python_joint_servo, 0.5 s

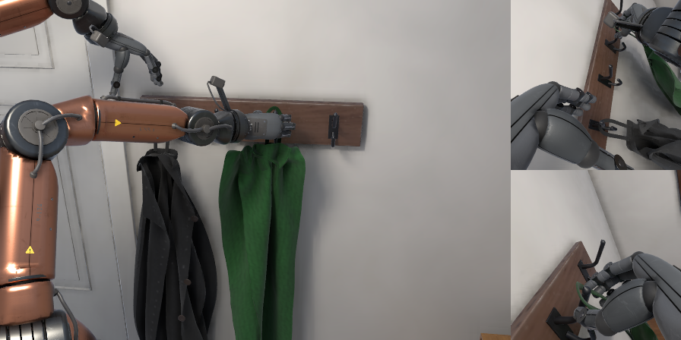R joints -73 60 -76 92 27 -3 91, 649 17 1635, 81 51 -30, 54 -84 1, 22, tips 12 22 104, 17 56 106, 3 57 105, -10 53 102. L joints -15 -5 13 89 -33 71 25, 400 156 1726, 0 0 -100, -100 0 0, 81, tips 13 10 103, 18 -89 104, 3 -89 105, -11 -90 102. Torso joints 511. Camera -92 -838 2098, 55 70 -46, 78 -62 0
right.servo_j([-1.283, 1.042, -1.331, 1.612, 0.468, -0.050, 1.589])
right.gripper.move(0.022)
right.move_thumb(0.012, 0.022, 0.104)
right.move_index(0.017, 0.056, 0.106)
right.move_middle(0.003, 0.057, 0.105)
right.move_ring(-0.010, 0.053, 0.102)
left.servo_j([-0.259, -0.085, 0.226, 1.559, -0.569, 1.233, 0.443])
left.gripper.move(0.081)
left.move_thumb(0.013, 0.010, 0.103)
left.move_index(0.018, -0.089, 0.104)
left.move_middle(0.003, -0.089, 0.105)
left.move_ring(-0.011, -0.090, 0.102)
torso.move(0.511)

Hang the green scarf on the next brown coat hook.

right.servo_j([-1.276, 1.067, -1.328, 1.614, 0.472, -0.073, 1.589])
right.gripper.move(0.016)
right.move_thumb(0.013, 0.027, 0.104)
right.move_index(0.017, 0.053, 0.105)
right.move_middle(0.003, 0.055, 0.105)
right.move_ring(-0.010, 0.052, 0.102)
left.servo_j([-0.259, -0.086, 0.226, 1.560, -0.569, 1.233, 0.443])
